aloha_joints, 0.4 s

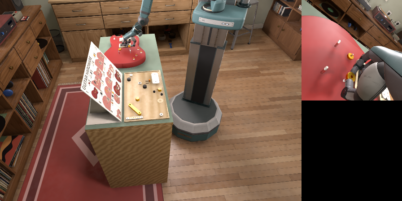R joints 75 60 104 -22 0, 223 -533 922, 0 0 -100, 27 -96 0, 7, tips 18 31 106, 18 62 108, 7 44 64. Torso joints 844. Base. Camera 1381 177 1728, -63 -30 -72, -41 91 -2
[1.301, 1.055, 1.819, -0.380, -0.003, 0.07, 0.018, 0.031, 0.106, 0.018, 0.062, 0.108, 0.007, 0.044, 0.064, 0.844, 0.000, 0.000, 0.000]

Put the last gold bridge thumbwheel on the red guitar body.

[1.302, 1.075, 1.810, -0.391, -0.003, 0.03, 0.018, 0.033, 0.105, 0.019, 0.057, 0.106, 0.007, 0.044, 0.064, 0.844, 0.000, 0.000, 0.000]
